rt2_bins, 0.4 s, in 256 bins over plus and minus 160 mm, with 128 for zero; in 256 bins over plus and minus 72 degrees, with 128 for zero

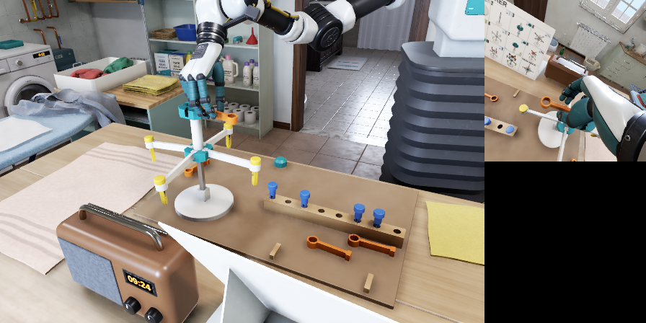R 551 -622 274, 8 20 -98, 95 -32 1, 21, tips 15 28 125, 24 65 125, 6 65 125, -10 40 66, -21 39 60. Base. Camera 1239 -383 553, -84 -22 -49, -24 97 -4

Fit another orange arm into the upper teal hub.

0 137 144 156 128 128 128 198 128 128 128 128 128 128 128 128 128 128 128 128 128 128 128 128 128 128
